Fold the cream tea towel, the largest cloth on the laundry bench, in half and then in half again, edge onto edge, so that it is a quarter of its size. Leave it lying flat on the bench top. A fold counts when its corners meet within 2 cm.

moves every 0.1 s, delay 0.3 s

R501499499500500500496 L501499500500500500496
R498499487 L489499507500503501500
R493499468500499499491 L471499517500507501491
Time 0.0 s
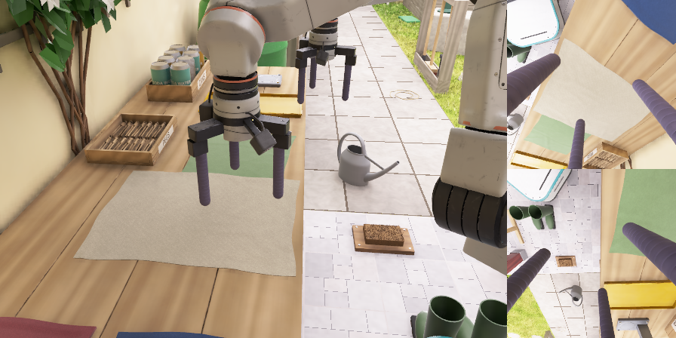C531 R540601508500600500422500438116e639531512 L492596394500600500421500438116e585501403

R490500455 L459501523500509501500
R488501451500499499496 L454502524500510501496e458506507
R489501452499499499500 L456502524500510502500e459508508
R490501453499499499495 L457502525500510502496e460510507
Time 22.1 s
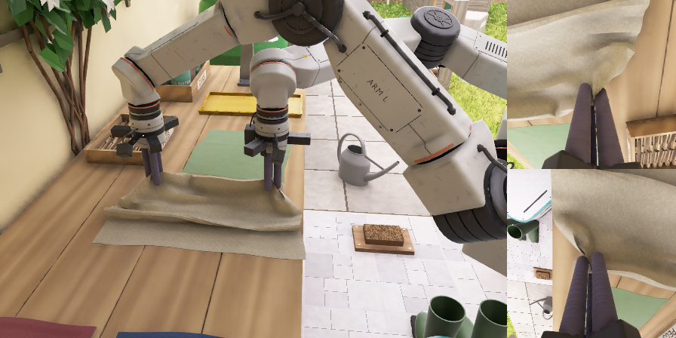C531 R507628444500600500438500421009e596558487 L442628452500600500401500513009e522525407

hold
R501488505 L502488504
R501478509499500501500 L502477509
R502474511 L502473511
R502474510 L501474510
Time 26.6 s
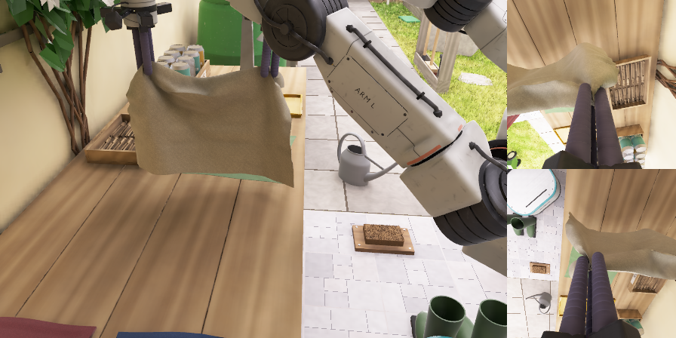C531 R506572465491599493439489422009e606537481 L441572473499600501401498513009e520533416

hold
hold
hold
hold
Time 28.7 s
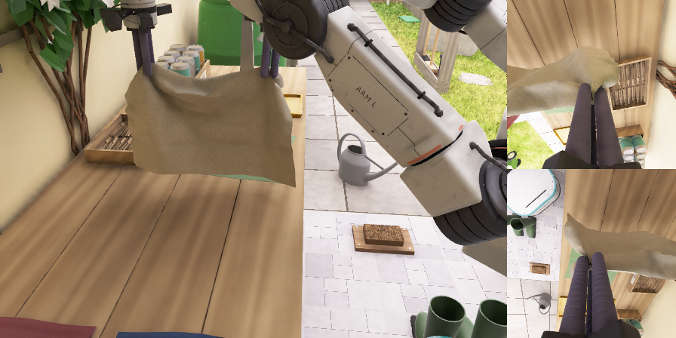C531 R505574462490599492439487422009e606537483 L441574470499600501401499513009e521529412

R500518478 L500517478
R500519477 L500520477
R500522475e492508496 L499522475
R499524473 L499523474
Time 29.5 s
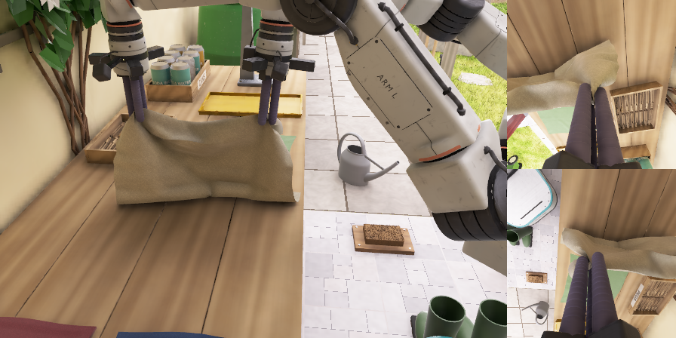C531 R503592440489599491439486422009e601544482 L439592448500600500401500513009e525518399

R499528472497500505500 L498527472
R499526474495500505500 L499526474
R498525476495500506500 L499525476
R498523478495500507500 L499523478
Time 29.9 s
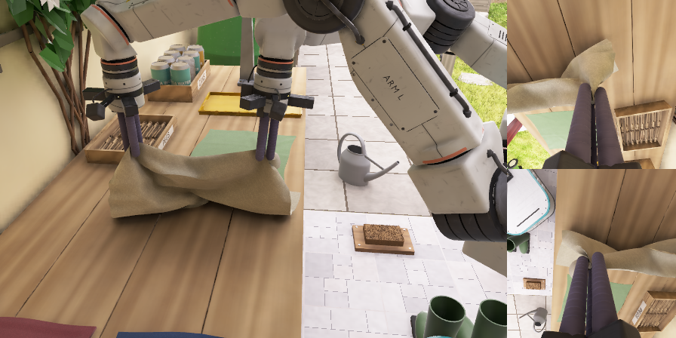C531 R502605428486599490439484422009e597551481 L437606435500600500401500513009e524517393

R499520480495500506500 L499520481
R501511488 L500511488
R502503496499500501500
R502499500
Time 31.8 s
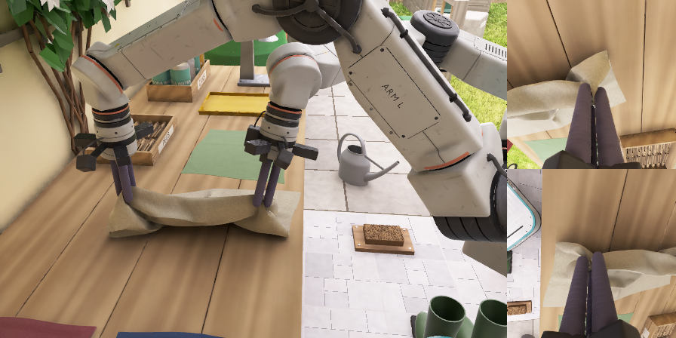C531 R500618416477596482442471424009e595558485 L435619423500600500401500512009e522518388

R506474524502499499500 L505474521500499500500
R505473525 L505474522500498499500
R505472527500499500500 L505472523
R506471528500498500500 L505471525500499500500
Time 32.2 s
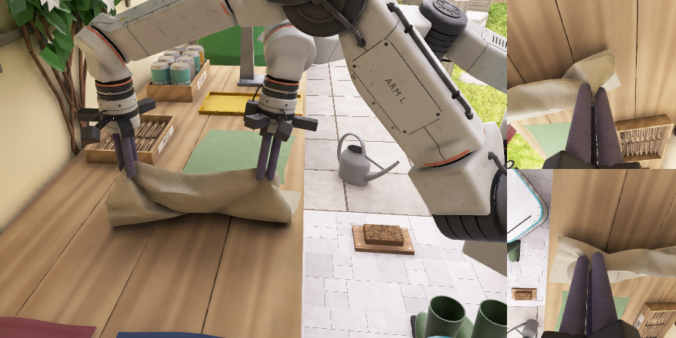C531 R502606426482597486442479421009e599551486 L437606433500600500401500510009e524517393

R507471529 L506470527
R507469531501499500500 L506469529500499500500
R507468533 L506468530500498500500
R507468533500499500500 L506468531
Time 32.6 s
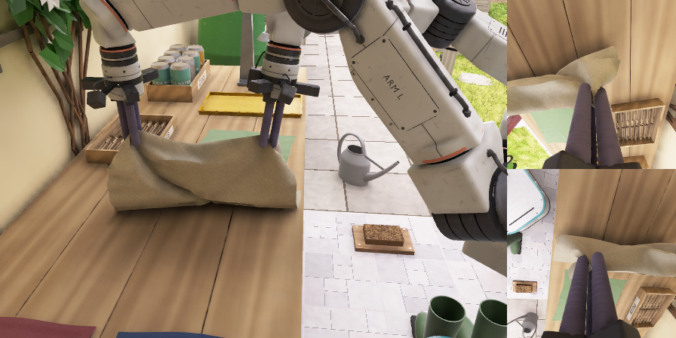C531 R504594438482597486444478420009e605545490 L438594443500600500400500508009e526518398

R507469533500499500500 L506469530500499500500
R506471532 L507471530
R506477533501499500500 L507477530
R506484532 L506484530501499501500
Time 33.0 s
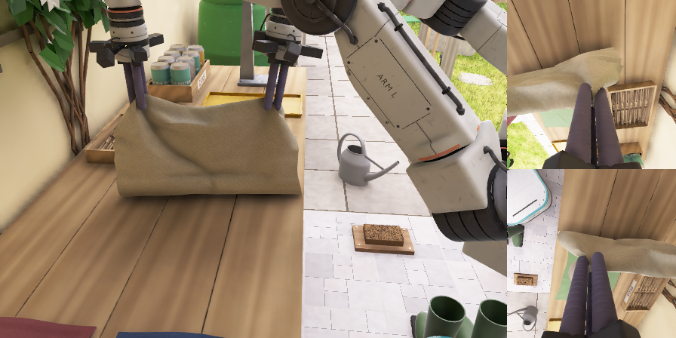C531 R507580453482597486445478419009e610539493 L440580457500600500400500506009e524522406

R506490530 L505491528501499502500
R505495525 L505495523500499502500
R504498513500499500500 L504498513
L503499502500500501500
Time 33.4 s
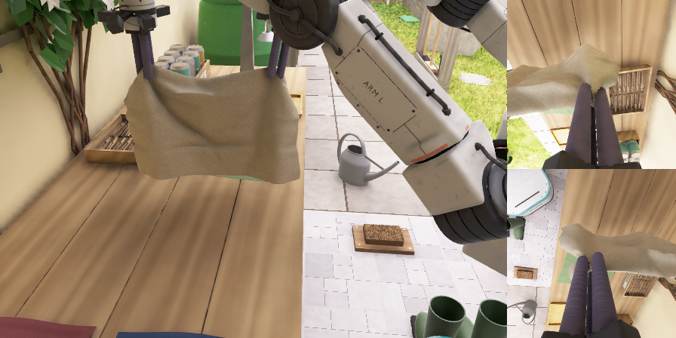C531 R509571468482597486446479418009e614537495 L442571471499600500400499505009e521530415

R502499499
R502498499 L503498498
hold
hold
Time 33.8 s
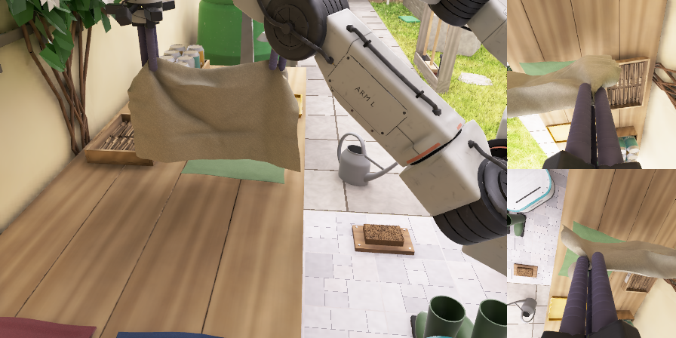C531 R510571473483597486447479418009e614537496 L443571476498600500400498504009e521533418

hold
hold
hold
hold
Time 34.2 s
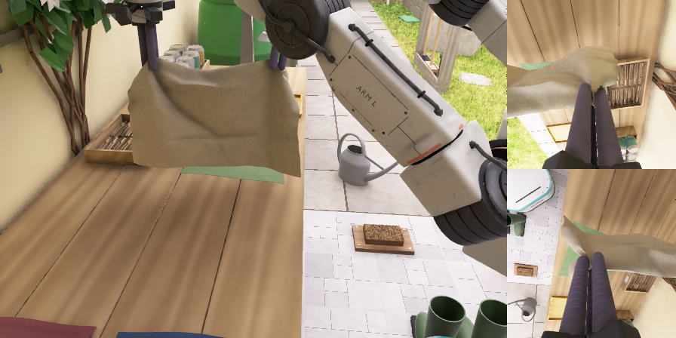C531 R510571473483598486447479418009e614537496 L443571476497600500400497504009e521533418

hold
hold
hold
hold
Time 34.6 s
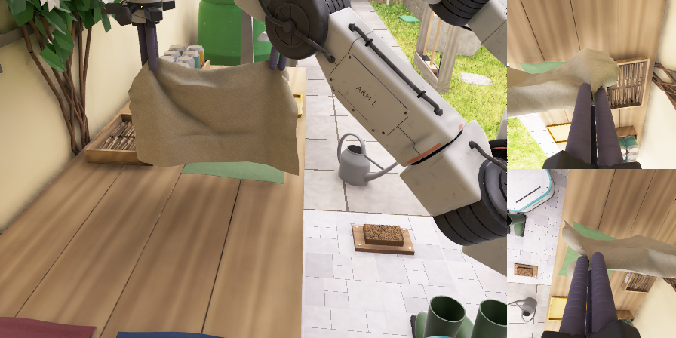C531 R510571473483598486447479418009e614537496 L443571476497600500400497504009e521533418

hold
hold
hold
hold
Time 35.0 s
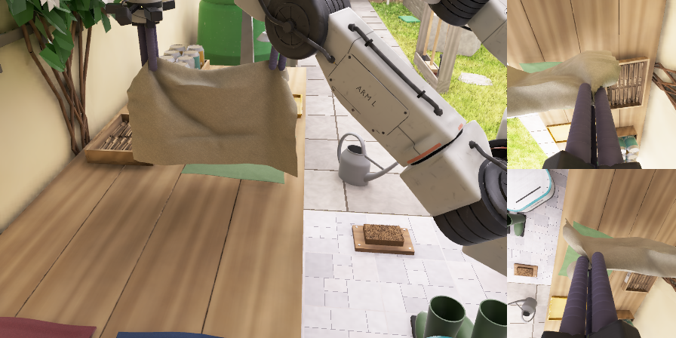C531 R510571473483598486447479418009e614537496 L443571476497600500400497504009e521533418

hold
hold
hold
hold
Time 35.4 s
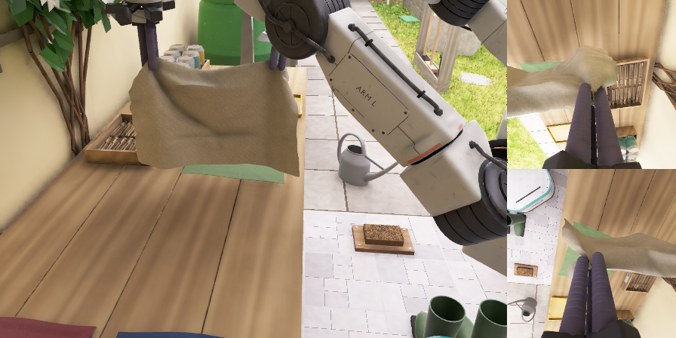C531 R510571473483598486447479418009e614537496 L443571476497600500400497504009e521533418

hold
hold
hold
hold
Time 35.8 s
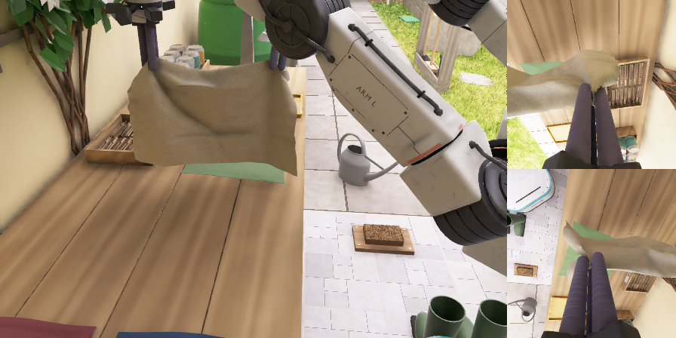C531 R510571473483598486447479418009e614537496 L443571476497600500400497504009e521533418

hold
hold
hold
hold
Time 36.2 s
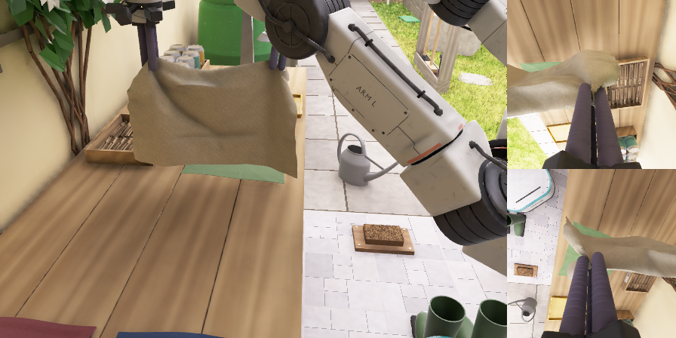C531 R510571473483598486447479418009e614537496 L443571476497600500400497504009e521533418

hold
hold
hold
hold
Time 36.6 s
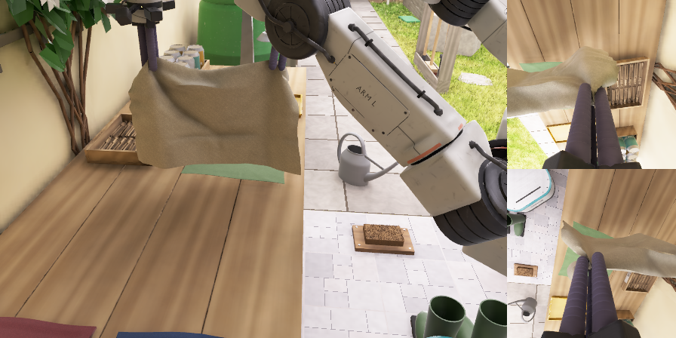C531 R510571473483598486447479418009e614537496 L443571476497600500400497504009e521533418

hold
hold
hold
hold
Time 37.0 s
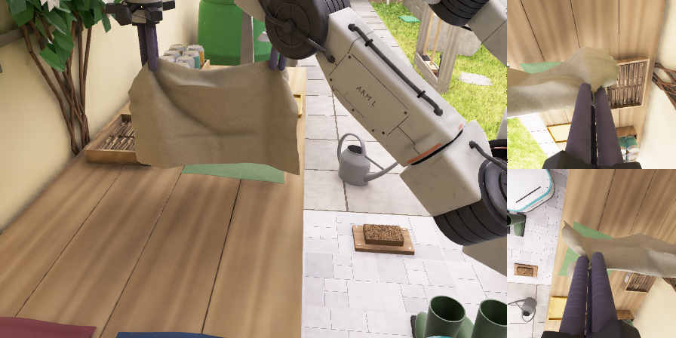C531 R510571473483598486447479418009e614537496 L443571476497600500400497504009e521533418

hold
hold
hold
hold
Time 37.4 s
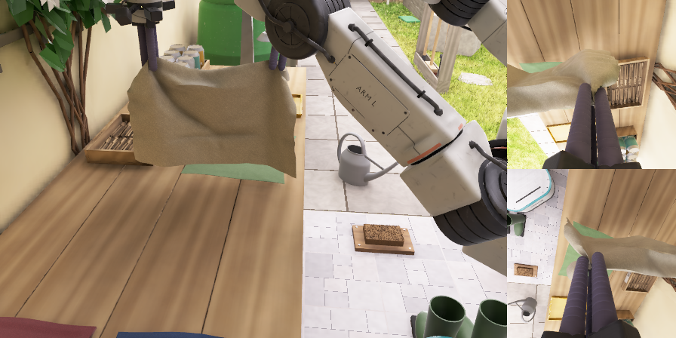C531 R510571473483598486447479418009e614537496 L443571476497600500400497504009e521533418

hold
hold
hold
hold
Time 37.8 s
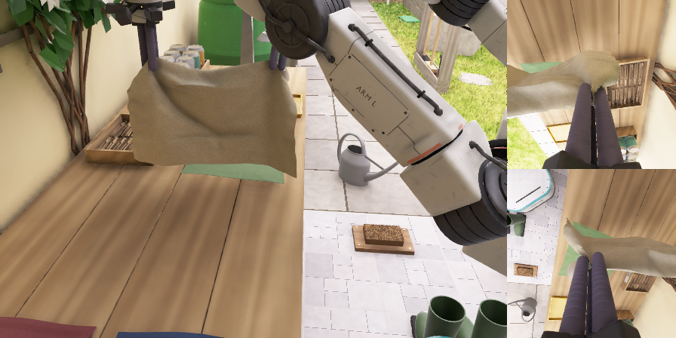C531 R510571473483598486447479418009e614537496 L443571476497600500400497504009e521533418

hold
hold
hold
hold
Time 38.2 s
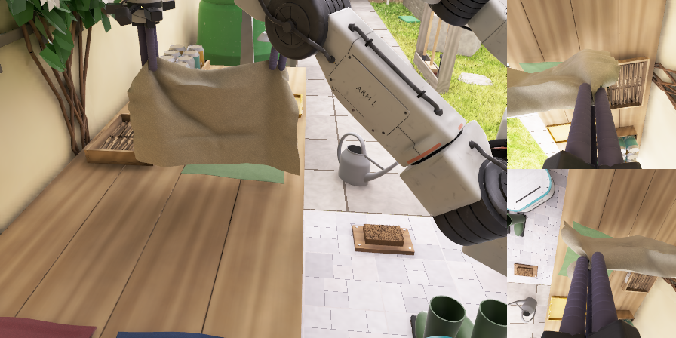C531 R510571473483598486447479418009e614537496 L443571476497600500400497504009e521533418

hold
hold
R501506492 L501506492500500499500
R500513483500501500500 L500513484500501498500
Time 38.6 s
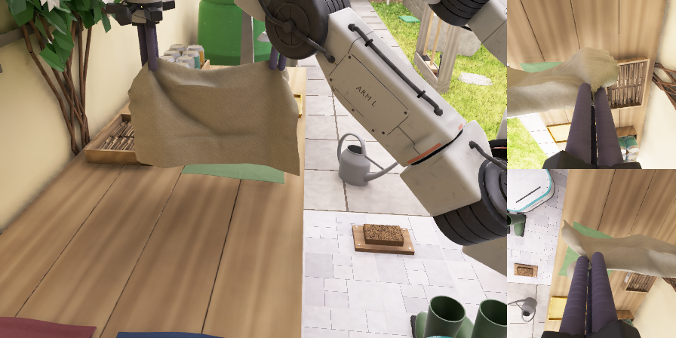C531 R510571473483598486447479418009e614537496 L443571476497600500400497504009e521533418

R499516480 L500516480
R500515480 L500515481500500499500
R501515480 L500514481
R500516480 L499516480e504492493
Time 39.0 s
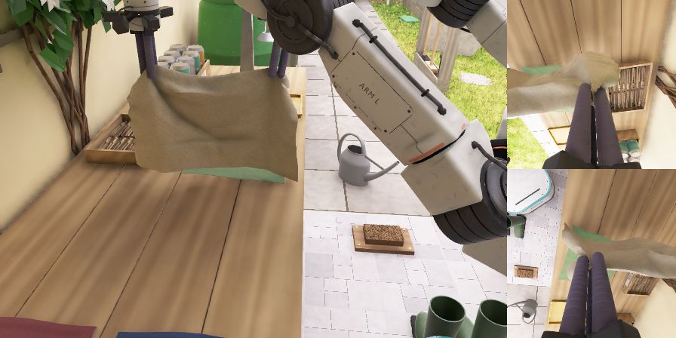C531 R509576467483598487446479418009e613538496 L442576470499600500400499505009e522528413

R499518478 L499517478500501500500
R499519475500501500500 L499518476
R498519471 L498519472
R497519468 L498518470
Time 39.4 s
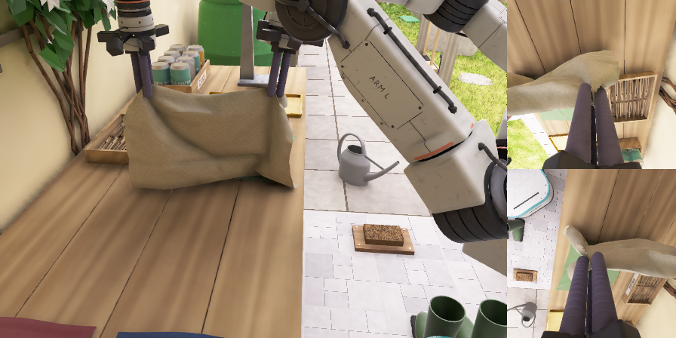C531 R508584458483598486446479418009e611541496 L441584462500600500400500506009e525523409

R498519467499501500500 L497518469500501501500
R498518467 L497518469
R498519466500501500500 L498519468500501500500
R497520466 L498519468500501500500
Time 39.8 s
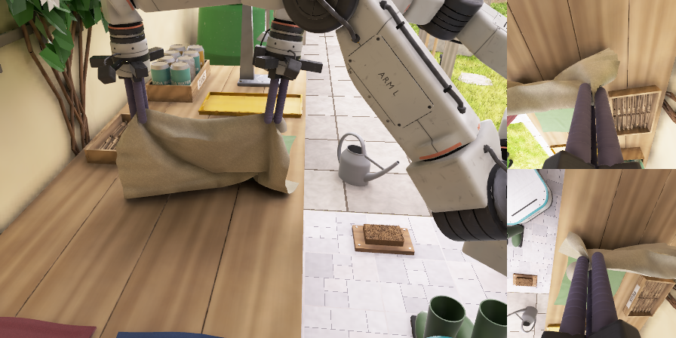C531 R506593444483598487445479419009e606545493 L439593449500600500400500506009e526519401

R497521466499501501500 L497521467
R498522467 L498521468
R498522469499500502500 L498521469
R498522469498500503500 L498521471500501501500
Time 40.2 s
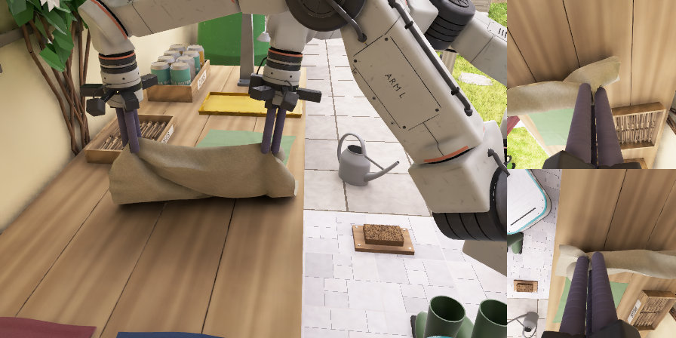C531 R504602429483598487443479420009e600549486 L437602434500600501400500508009e525517393

R498521471496501504500 L498521472
R498520473495501506500 L499520475499501500500
R498519476494500508500e496516506 L499519478
R498516480494500508500 L499516481
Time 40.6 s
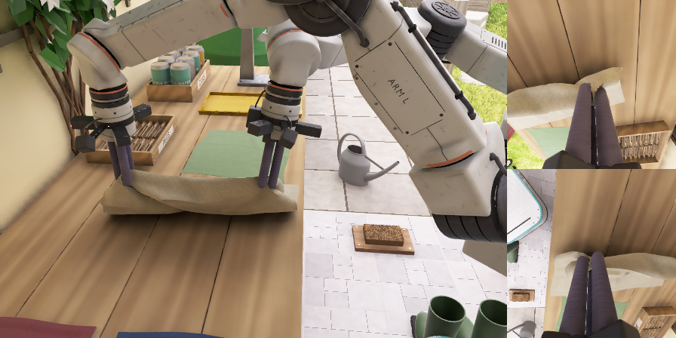C531 R502613415480597484444475421009e596555483 L435613421500600501400500509009e523517386

R500509488496500505500 L500508489
L501501496
hold
hold
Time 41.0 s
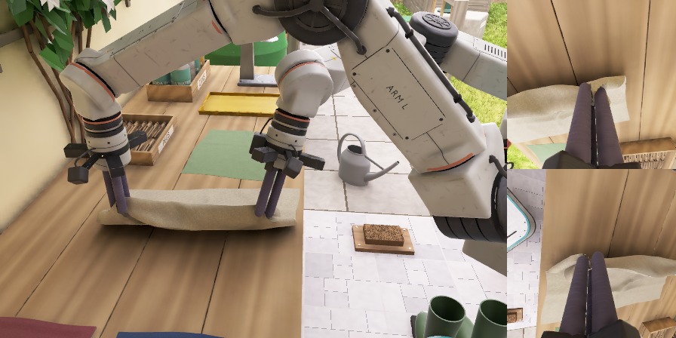C531 R501620407470593477446464424009e595561486 L434620413500600500400500509009e521518383

hold
hold
R504509502502498499500 L505509496500498500500
R507517506504496498500 L509517493500495500500
R508514511505495497500 L508514498500495500500
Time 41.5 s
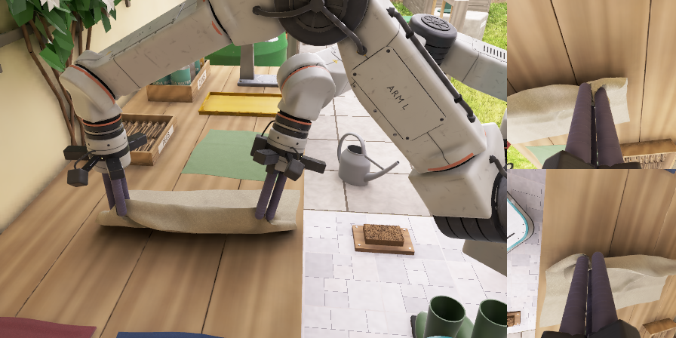C531 R501620407470593476447463424009e595561486 L434620413500600500400500509009e521518383

R509505517506496495500 L506504508500496501500
R507498524506498493500 L505497519e500503516
R503494529506500493500 L503494528e498506519
R501496533506500493500 L502496533e495509520
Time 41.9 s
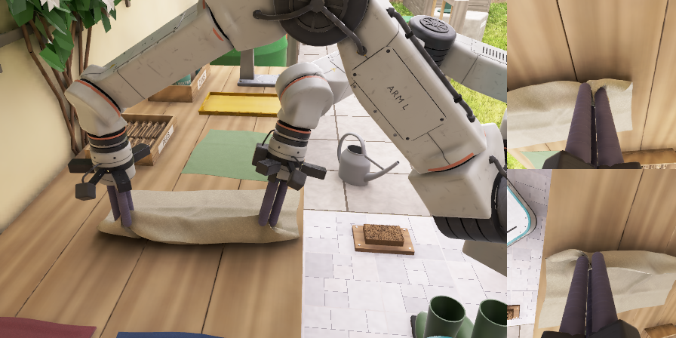C531 R503625410475595481450470419009e595561486 L437626412500600500400500503009e521518385

R502499534506500492500 L501499534e494510520
R502501535506500493500 L501500535501500500500e494511521
R503502535506500493500 L502501535
R503502533505500494500 L502502532
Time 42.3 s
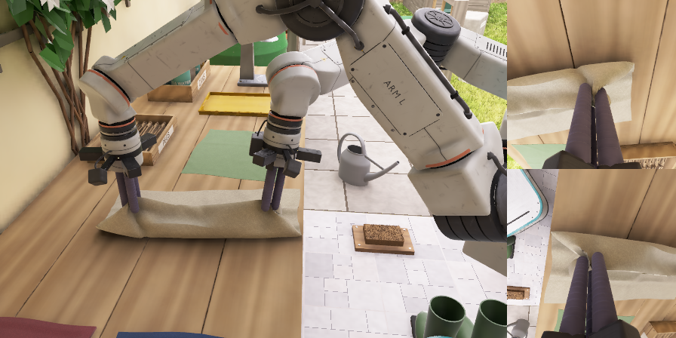C531 R504624424486598489448483416009e596558485 L437625425500600499400500502009e521520393

R503503527505500495500 L502503527
R502502516 L502502515
hold
hold
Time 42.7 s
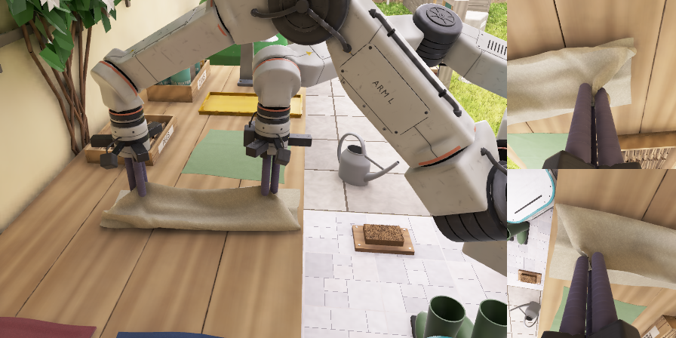C531 R505626439496600496447495415009e596556485 L438626440500600500400500502009e520524401

R502499499
L501498500
hold
hold
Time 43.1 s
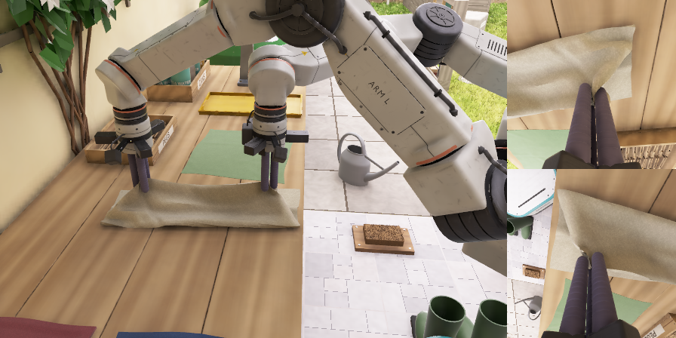C531 R505626441498600498447497415009e596556484 L438626442500600500400500502009e520524402

R502499501
hold
hold
L502499500
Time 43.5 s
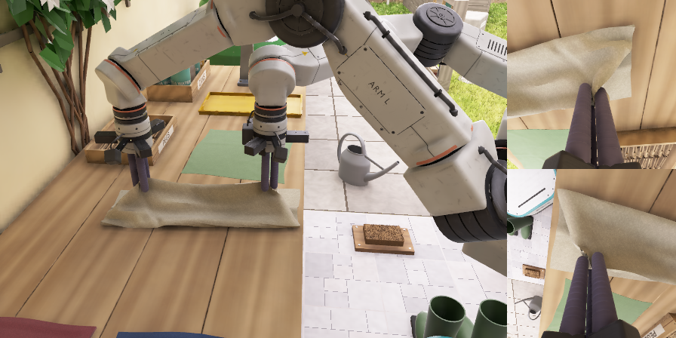C531 R505626441497600498447497415009e596556485 L437626442500600500400500502009e520524402

hold
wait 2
R502506501501500499500 L502505499
R503512502502499498500 L502511498500499500500
R502513499 L502513496
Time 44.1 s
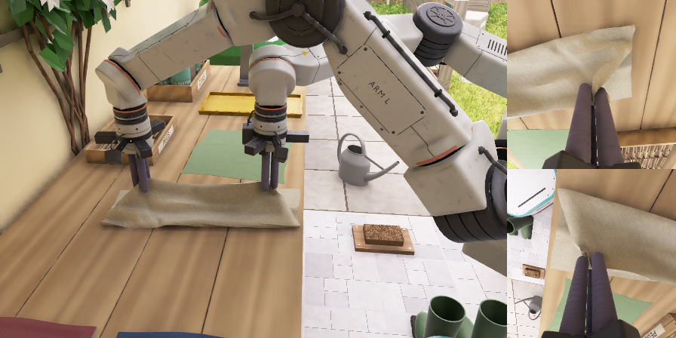C531 R505626442497600498447497415009e596556485 L438627442500600500400500502009e520524402

R500511495500499500500 L502511494500499500500
R501510493499499501500 L503510492
R501509492 L503509491
R501507493499500502500 L503506492
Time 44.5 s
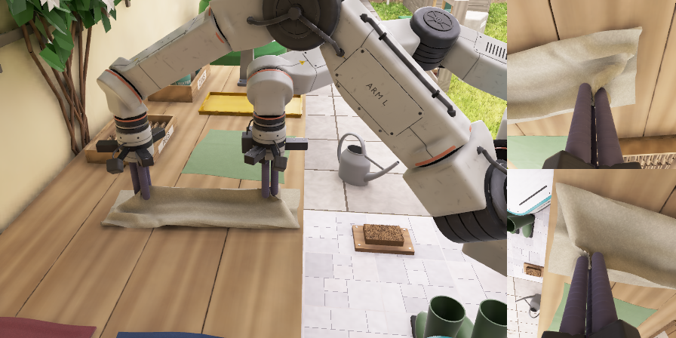C531 R505632441500600500448499414009e594559483 L438632441500600500400500501009e519525402

R501505494500500502500 L502504494
R501502497 L502501497
hold
hold
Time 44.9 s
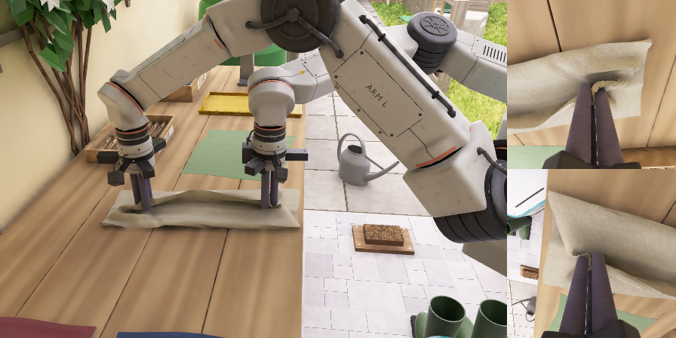C531 R505636438497600499449498414009e594561484 L438636437500600500400500500009e518525401

hold
L501499500
hold
R502498499
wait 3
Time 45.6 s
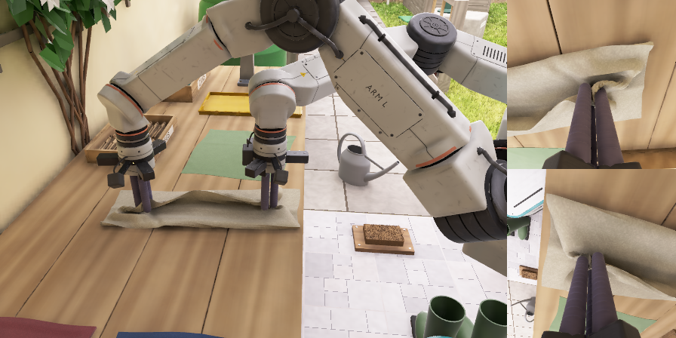C531 R505636438497600499449498414009e594561484 L438636437500600500400500500009e518525401

R501502500500500499500 L502501500499499500500
R501504500500500498500 L502504500
R502504500 L501504499499500500500
R502503500500500500511 L501503499500501500511
R503502502 L500502502500500500500
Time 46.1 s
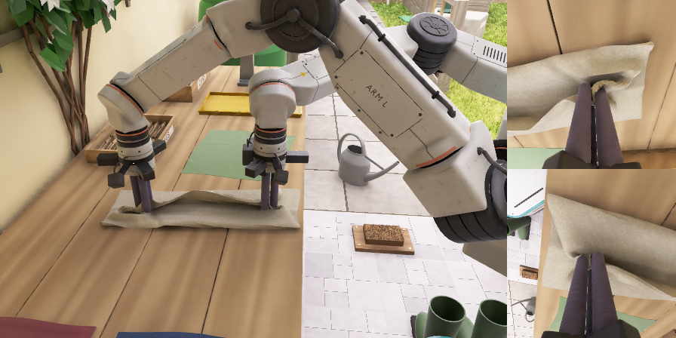C531 R505637438498600499449498414009e593562483 L439637437500600499400500500009e518526402

R504502505500500500521 L499502504500500500523
R505502506 L498502506
R506502506500500500513 L498501505500500499516
R505502506 L497501505
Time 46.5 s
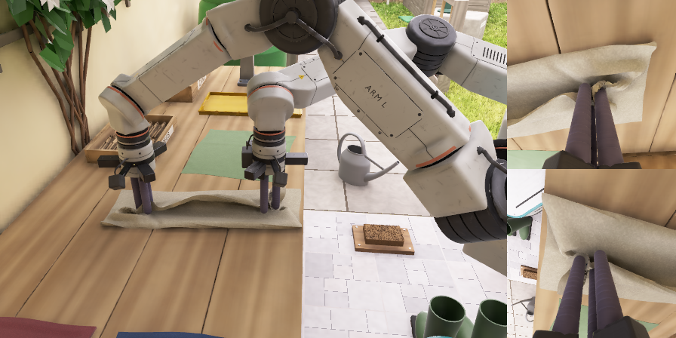C531 R505637438499600499449498414025e593562484 L438638438500600499400500500015e517527402

R505502506 L497501505
hold
L501501502
hold
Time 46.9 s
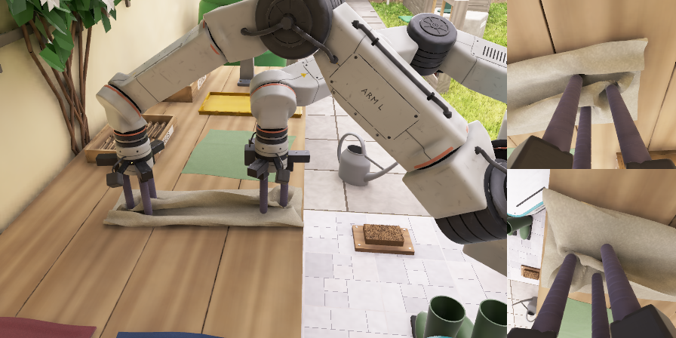C531 R507637440499600499449498414043e595561486 L437638440501600499400501500042e516529403

L501501500
R502502501500500500500
hold
R501499500 L501499500
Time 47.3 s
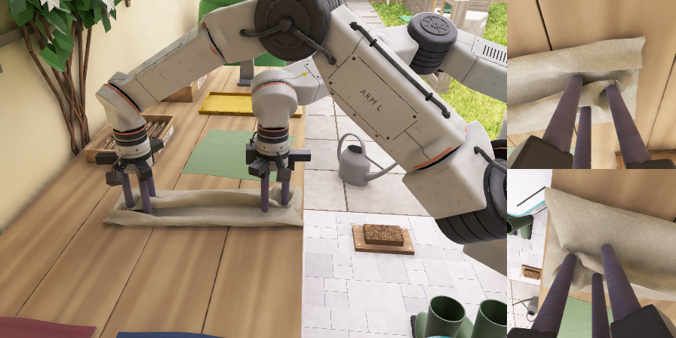C531 R507637441499600499449498414043e595561486 L436638441501600499400501500042e516529404

hold
hold
hold
hold
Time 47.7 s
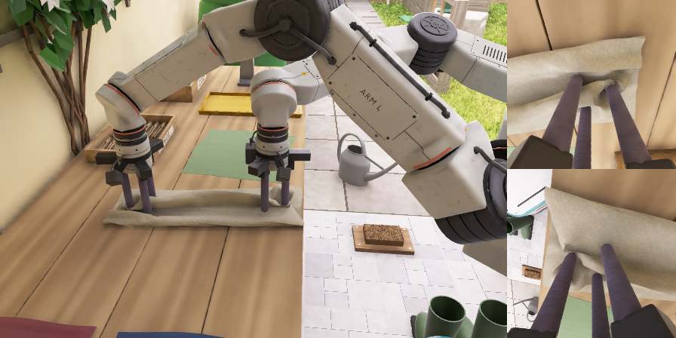C531 R507637441499600499448498414043e595561486 L436638441501600499400501500042e516529404

R501499500
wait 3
R502501500502500499506 L501500500502500501507
R503502501504500498516 L501502500503500503517
R504502502 L500502502
R504502503501500500512 L500502503501500500511
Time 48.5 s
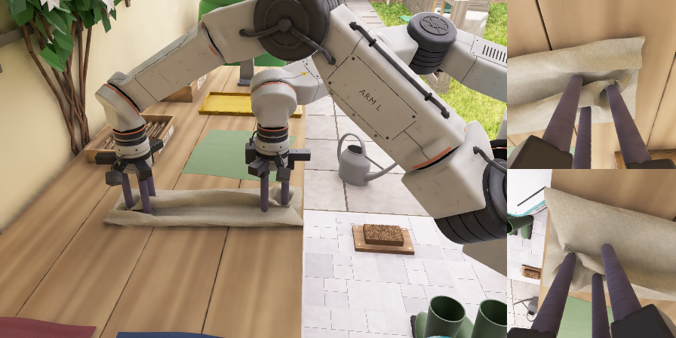C531 R507637441500600500449500414045e595561485 L436638441501600500400501500046e516528403

R504502505500500500500 L499502505
R504502506500500500511 L498502505500500500510
R504502506 L497502506
R504502506500500500504 L498502505500500500504
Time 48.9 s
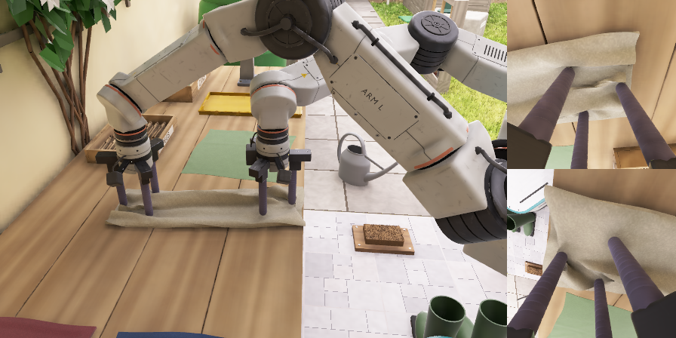C531 R508637442501600502448502414070e595560485 L436638442499600502400499500070e516529403

R504502506 L498502505
R504501505 L498502505
hold
R503501502
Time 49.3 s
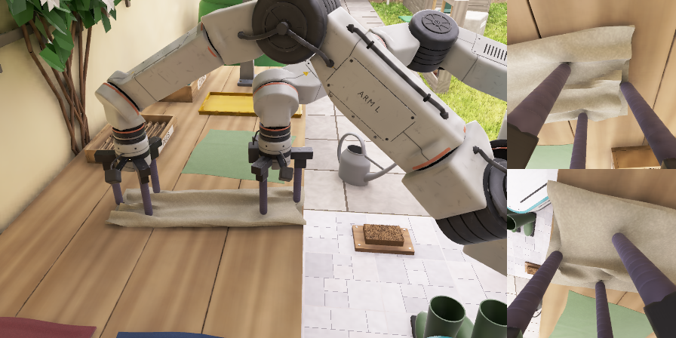C531 R509638445501600501448501414083e596560488 L435638444500600501400500500083e515531404

hold
R502501501
hold
L500502501
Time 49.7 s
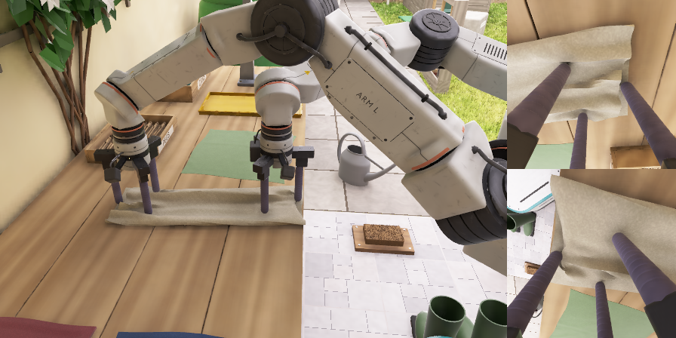C531 R510638445500600501448501414083e597560489 L434638445500600501400500500083e515531405

hold
R502497501 L500498501
R502490501 L500490501
R501479500 L500480501
R502470499 L501469500
R503474499 L502473499
R502488500 L502487499
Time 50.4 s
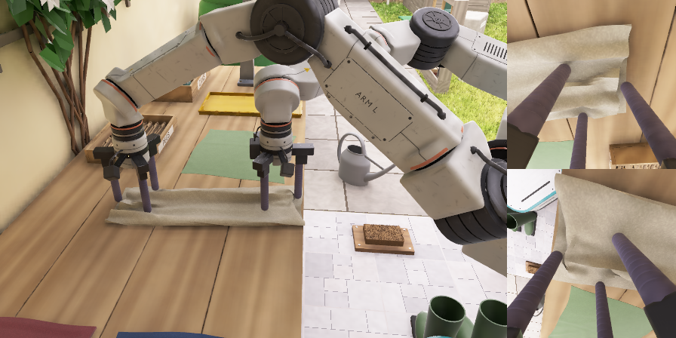C531 R510633446501600501448502414083e597558488 L434634445500600501400500500083e516529404

R501498500 L501498500
hold
hold
R495498505497507502500 L508498493500503500500
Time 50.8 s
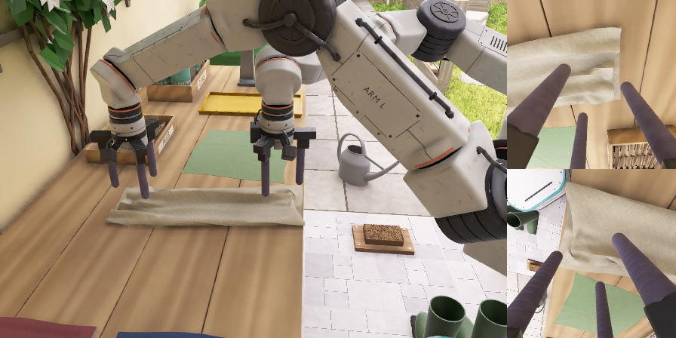C531 R510627445501600502448502414083e598554487 L434627445499600502400499500083e517527403

R489497511495514503503 L513499487500506501500
R487497513494516503500 L514499487499507501500
R486498511493516504500 L514499488499507500503
R485498510493516503500 L513500488499507500500
